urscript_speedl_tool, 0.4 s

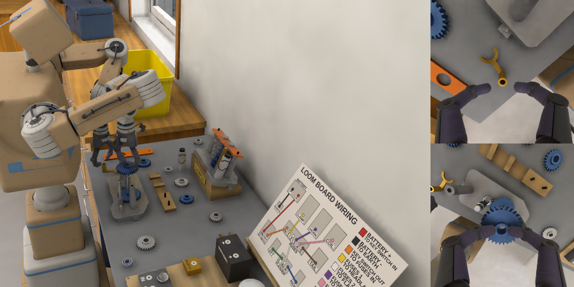R -259 841 1221, 0 100 0, 77 0 -63, 19, tips 0 -19 131, 0 17 131. L -398 960 1405, 0 100 0, -39 0 -92, 37, tips 0 27 130, 0 -26 131. Base. Camera 1865, 3 51 86, 100 -7 0

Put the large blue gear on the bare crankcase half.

speedl(in_tool([-0.002, 0.003, 0.003, 0.00, 0.00, 0.00]), a=5) # right
rq_move(246) # right
set_thumb([0.000, 0.000, 0.000]) # right
set_index([0.000, 0.000, 0.000]) # right
speedl(in_tool([0.002, 0.003, 0.001, 0.00, 0.00, 0.00]), a=5) # left
rq_move(180) # left
set_thumb([0.000, 0.000, 0.000]) # left
set_index([0.000, 0.000, 0.000]) # left
set_base([0.000, 0.000, 0.000])
